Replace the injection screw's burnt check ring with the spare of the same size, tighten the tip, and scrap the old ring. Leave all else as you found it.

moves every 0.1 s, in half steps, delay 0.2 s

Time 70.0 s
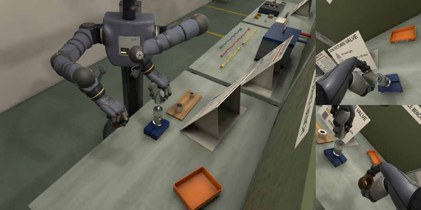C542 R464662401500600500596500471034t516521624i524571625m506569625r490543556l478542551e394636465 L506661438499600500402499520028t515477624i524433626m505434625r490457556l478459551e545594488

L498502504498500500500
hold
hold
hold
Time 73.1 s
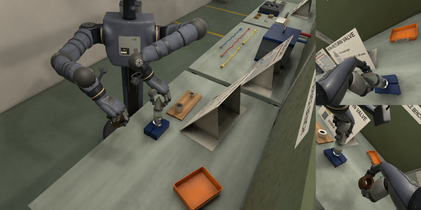C542 R465662401500600500596500471034t515521624i524571625m506569625r490543556l478542551e394636465 L506667437500600500402500518028t514477624i523434625m507434625r490457556l478459551e544597485

L500498508
L502496506
L504496504
L506496500
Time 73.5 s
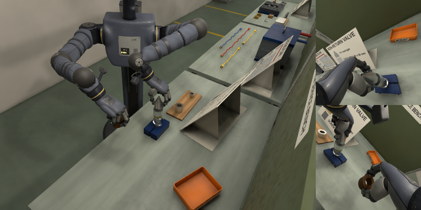C542 R465662401500600500596500471034t515521624i524571625m506569625r490543556l478542551e394636465 L506667437500600500402500518028t515477624i523433626m507434625r490457556l478459551e545597486

L504498498
L500500500
L498502500
L498506500
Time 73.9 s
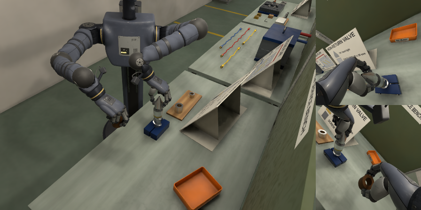C542 R464662401500600500596500471034t515521624i524571625m506569625r490543556l478542551e394636465 L507667437500600500402500519028t515477624i523433626m507434625r490457556l478459551e545597486

L498508502
hold
hold
hold
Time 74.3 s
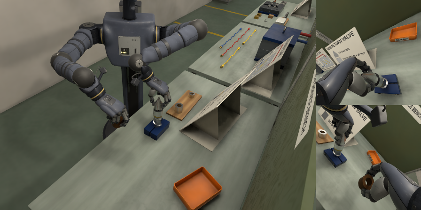C542 R464662401500600500596500471034t515521624i524571625m506569625r490543556l478542551e394636465 L506668437500600500402501518028t515477624i523433626m507434625r490457556l478459551e545598485

Lt502476493i499514496m499510496
Lt501492499i500505499m500504499
Lt500501500i500499500m500499500
L498498500t500502500i499498500m500498500
L498496500t500492499i499504499m500503499r500502510l501502508
L498496500t501479496i499511497m499509497r500502508l501502507
L498498500t503469491i498517495m499515494r500501504l501501503
Lt504466488i498519494m499517493r500500497l500500498
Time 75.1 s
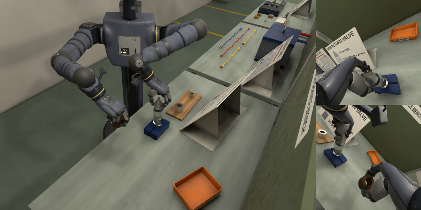C542 R464662401500600500596500471034t515521624i524571625m506569625r490543556l478542551e394636465 L506668437500600500402500518032t515478624i524431626m506432625r490458557l478459552e545598485

L500500500r500500497
Lr500500497l500500498
Lt504468489r500500497l501499498
Ll501499498
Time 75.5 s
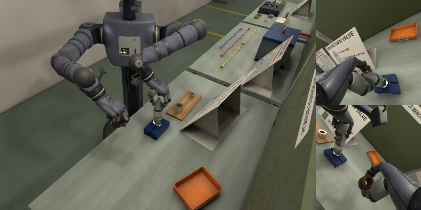C542 R464662402500600500596500471034t515521624i524571625m506569625r490543556l478542551e394636465 L506668437500600500402500518027t514476624i525433626m506433625r490460560l479460555e545598485

hold
Lr499499498l500499498
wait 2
L500500500500516500500t504470490i497517495m500515494r500498499l500499499e506490508
L500500500500536500500t504471490i497516495m500514494
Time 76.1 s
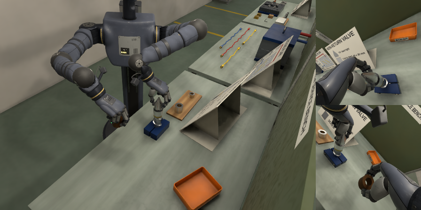C542 R464662402500600500596500471034t515521624i524571625m506569625r490543556l478542551e394636465 L506668437500600500402500518027t514476624i525433626m506433625r490459557l479459552e545598485

L500500498500566500500t504473491m500513495
L498500498500594500500t504473492i497515496
L498500500500608500500t504474492e583504544
L498500500500610500500
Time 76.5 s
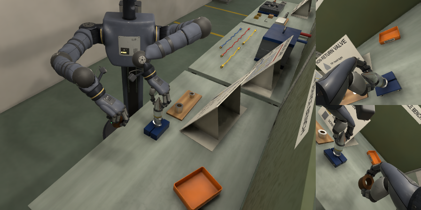C542 R464662402500600500596500471034t515521624i524571625m506569625r490543556l478542551e394636465 L506668437500600500415500552028t515476624i525433626m506433625r490457556l478458551e549597488

L498500500500608500500m499512495e593528553
L498500502500608500500
L498500502500600502500e571538548
L498500502500592502500t503475493
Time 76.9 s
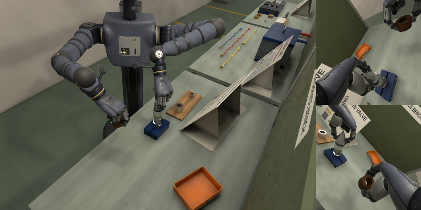C542 R465662401500600500596500471034t515521624i524571625m506569625r490543556l478542551e394636465 L506668437501600501480500598028t515476624i524432626m506433625r490457556l478458551e568600498

L498500502500586500500
L498500502500582500500
L498500504500578502500
L498500504500580502500e512560488
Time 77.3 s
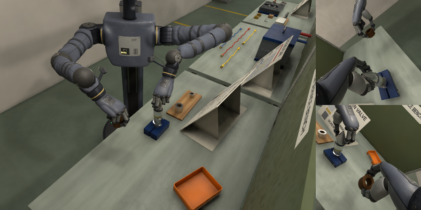C542 R464662401500600500596500471034t515521624i524571625m506569625r490543556l478542551e394636465 L506668437501600500553499585028t516476625i524432626m505434625r490457556l478458551e582611507

L498500504500584500500e503576474
L498500504500588500500e489584462
L498500504500596500500t502476493m500512496
L500500504500604500500
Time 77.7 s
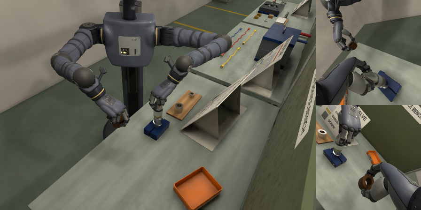C542 R464662401500600500596500471034t515521624i524571625m506569625r490543556l478542551e394636465 L506668436500600500589500546028t515476625i524432626m505434625r490457556l478458551e583621504

L500500504500610500500
L500500504500610500500
L502500504500610500500e416494438
L502500504498610498500
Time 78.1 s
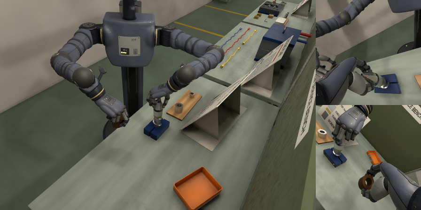C542 R464662401500600500596500471034t515521624i524571625m506569625r490543556l478542551e394636465 L506668436500600500595500470028t515476625i524432626m505434625r490457556l478458551e573631492

L502500504498610498500e411480452
L502500502500602498500t502482495i499510497m500508497e419458466
L502500502500578498500t500494499i500503499m500502499e438442482
L502500502500546498500t500501500i500499500m500499500e462448495
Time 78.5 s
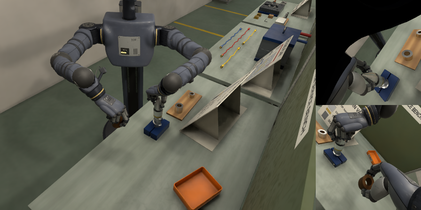C542 R464662401500600500596500471034t515521624i524571625m506569625r490543556l478542551e394636465 L506668437499600500543500410028t515476625i524433626m505434625r490457556l478458551e555629480

L504500502500514500500t500502500i500497500m500497500
L504500500500482500500t500502500i500496500m500496500
L502500500500438500500t500503500i500495500m500495500e540496517
L500500500500404500500t500509500i500491500m500490500r500501502l500501501
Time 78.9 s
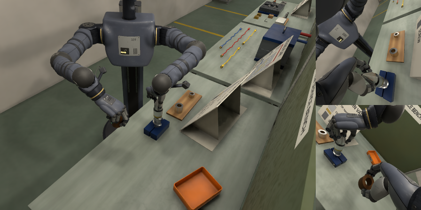C542 R464662401500600500596500471034t515521624i524571625m506569625r490543556l478542551e394636465 L506668437500600500519500402033t515479625i524430626m505432626r490457556l478458551e547620477

L502498502500392500500t500507500r500502506l501502505e587494546
L502498502498388500500t500504500m501494500r500502505l500502504
L500496502498388502500r500503505l501502506e590488565
L498496502498388502500r500502503l500501504e582478572
